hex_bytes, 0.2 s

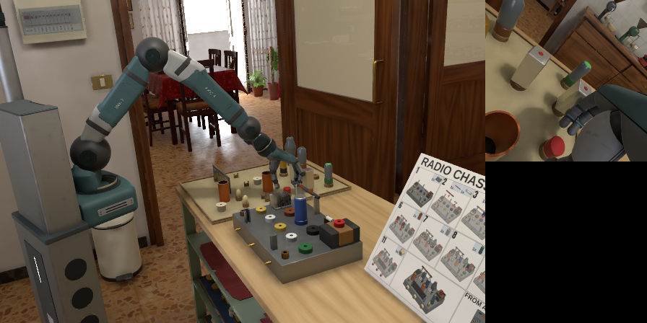R 100 550 1375, 0 100 0, 98 0 18, 44, tips 15 17 124, 21 76 125, 4 76 125. Base. Camera 1422, -3 32 95, 100 8 0

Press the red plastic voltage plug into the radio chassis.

8037FF87180080080089F800800800800800800800800800800800800
